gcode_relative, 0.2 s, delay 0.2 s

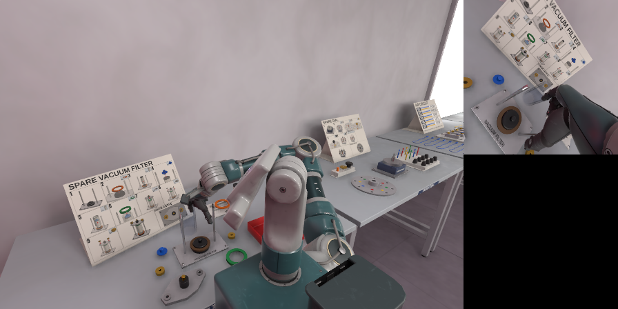R 469 0 145, 4 -16 -99, 96 29 -1, 60, tips 15 -4 124, 15 98 126, 6 43 74, -10 41 66, -21 39 59. Base. Camera -204 253 657, 80 -47 -37, -51 -86 -2

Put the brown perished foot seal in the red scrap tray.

G91 G1 X-1.9 Y1.5 Z-38.0 A0.1 B0.0 C-0.3 S60.4
